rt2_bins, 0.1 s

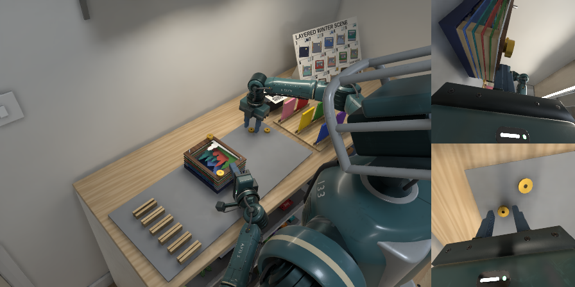R 565 -339 834, 0 0 -100, -100 -5 0, 39. L 444 -74 895, 85 -52 -5, 4 -3 100, 0. Base. Camera 9 515 1694, 48 -55 -69, -73 -68 3

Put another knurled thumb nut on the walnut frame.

0 128 128 125 128 128 128 164 128 128 128 128 128 128 254 128 128 128
